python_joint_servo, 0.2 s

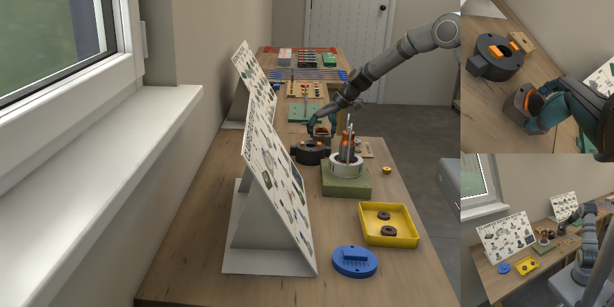R joints 42 35 3 96 50 29 -82, 500 -264 44, 0 0 -100, 100 2 0, 52, tips 13 9 105, 17 73 105, 3 73 105. Torso joints 573. Base. Camera 572 1120 575, 16 -90 -40, -99 -17 -1
arm.servo_j([0.732, 0.613, 0.046, 1.668, 0.871, 0.513, -1.426])
arm.gripper.move(0.052)
arm.move_thumb(0.013, 0.009, 0.105)
arm.move_index(0.017, 0.073, 0.105)
arm.move_middle(0.003, 0.073, 0.105)
torso.move(0.573)
base.move(0.000, 0.000, 0.000)

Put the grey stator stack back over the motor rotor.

arm.servo_j([0.710, 0.564, 0.019, 1.670, 0.836, 0.551, -1.370])
arm.gripper.move(0.037)
arm.move_thumb(0.017, 0.051, 0.091)
arm.move_index(0.017, 0.043, 0.098)
arm.move_middle(0.004, 0.055, 0.101)
base.move(0.000, 0.000, -0.001)
